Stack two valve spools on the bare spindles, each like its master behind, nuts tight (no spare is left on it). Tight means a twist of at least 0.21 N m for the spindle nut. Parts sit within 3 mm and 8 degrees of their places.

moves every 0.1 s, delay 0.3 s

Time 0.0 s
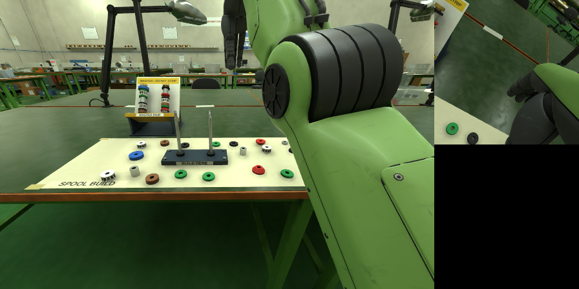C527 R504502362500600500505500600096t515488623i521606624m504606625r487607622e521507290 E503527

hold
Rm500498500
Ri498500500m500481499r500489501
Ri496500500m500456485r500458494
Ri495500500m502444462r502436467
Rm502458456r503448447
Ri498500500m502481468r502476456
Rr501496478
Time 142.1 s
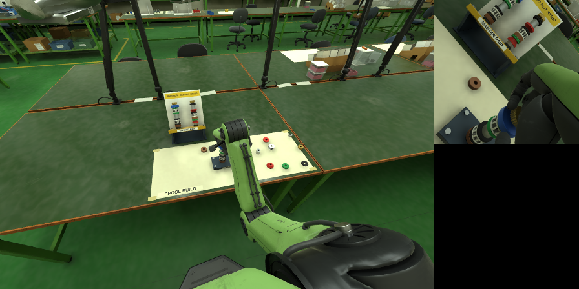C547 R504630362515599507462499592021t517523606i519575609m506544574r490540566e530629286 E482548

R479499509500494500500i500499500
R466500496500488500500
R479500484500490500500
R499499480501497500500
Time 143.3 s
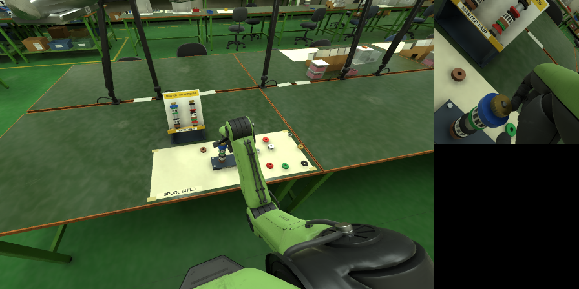C548 R507631364515599506468499595019t517523606i517571607m506544574r490540566e531628287 E482548

R498500504
R494499514500499500500
R487500516499496500500
R476501504500491500500
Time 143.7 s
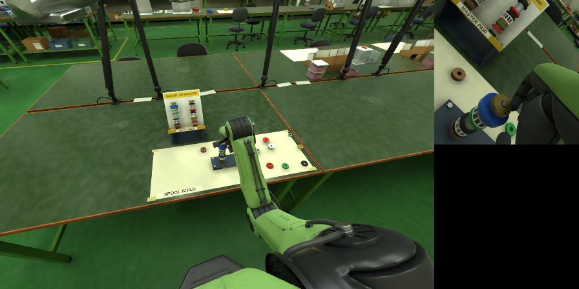C548 R507631364515599506468499595020t517523606i517571607m506544574r490540566e531628287 E482548

R475500489500489500500
R486499481
R506501484500501500500t503501499
R525501497500509500500t501500499
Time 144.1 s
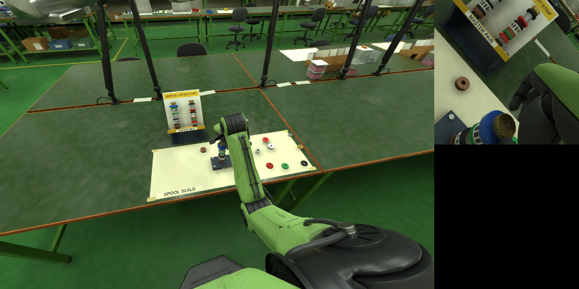C548 R498631366514599507457500590021t515522607i517572607m506544574r490540566e523627288 E482548

R528500511500512500500
R513500519t499500500i500495499
R492500516500499500500
R475498503500491500500i500499500
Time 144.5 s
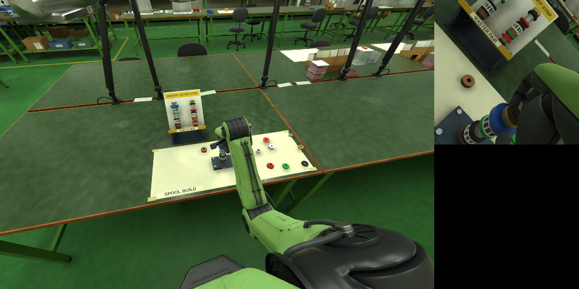C548 R505631364515599506466500594021t517523606i517573608m506544574r490540566e530628287 E482548

R474498489500489500500
R488497481501493500500t503503499
R507500484500501500500t502502499
R524501497500510500500
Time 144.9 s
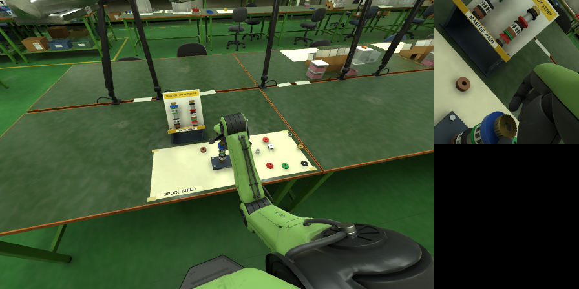C548 R498631366514599507458500591021t515521607i517571607m506544574r490540566e524627288 E482548

R527500511500512500500
R514501519
R494500516500498500500i500497499
R475500501500491500500i500499500
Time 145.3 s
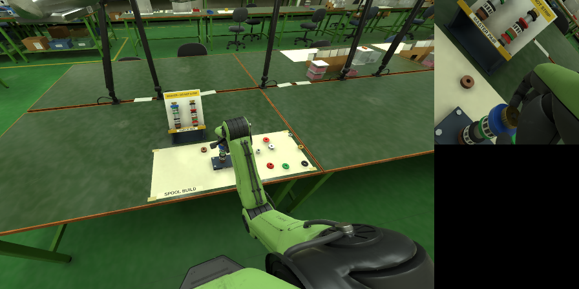C548 R506630364515599506466500594021t517523606i517573608m506544574r490540566e530628287 E482548

R472500487500488500500
R486499480i500501500
R507501484500501500500
R524501497500510500500
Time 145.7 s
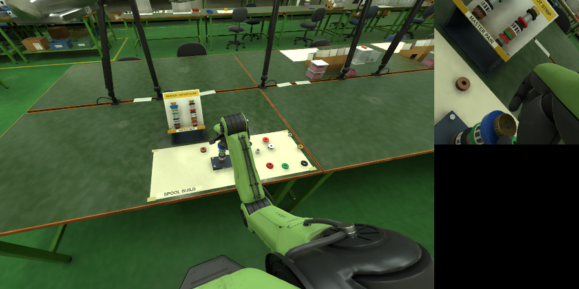C548 R498631365514599507457500590020t516522607i517570608m506544574r490540566e524627288 E482548

R527500511499512500500
R513501519499507500500t499500500i499494499
R494500517500499500500i500495499
R476500503500491500500i500499500
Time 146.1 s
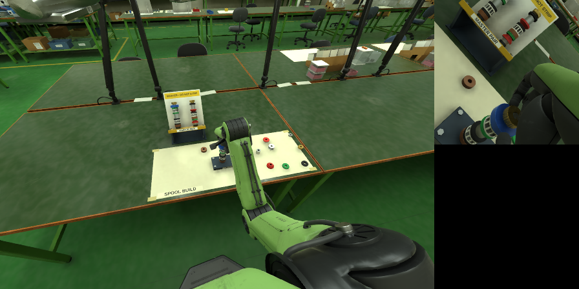C548 R505631364515599505465500594021t517523606i517575608m506544574r490540566e530628287 E482548

R473500488501489500500
R487499480t503502499
R507500483500501500500
R524501497499509500500t501500500
